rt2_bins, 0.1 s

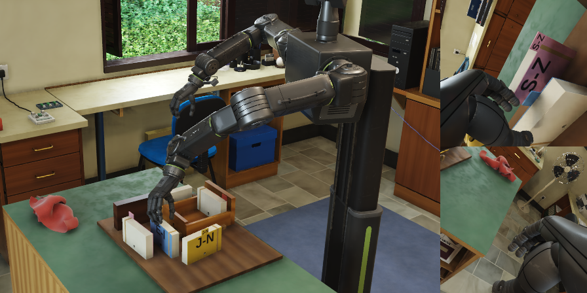R 409 -405 1079, 0 0 -100, 97 26 0, 42, tips 13 12 105, 17 66 106, 3 67 105, -10 67 102, -23 69 92. L 583 188 987, -14 35 -93, -93 -37 0, 36, tips 13 -16 105, 17 -64 106, 3 -65 105, -11 -65 103, -23 -67 92. Base. Camera 823 1683 1835, -24 -89 -38, -97 25 3

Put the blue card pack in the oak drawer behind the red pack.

0 128 128 128 128 128 128 121 128 128 128 128 128 128 128 128 128 128 128 128 128 128 128 128 127 124 128 128 128 173 128 123 126 128 132 127 128 130 127 128 128 128 128 128 128 128 128 128
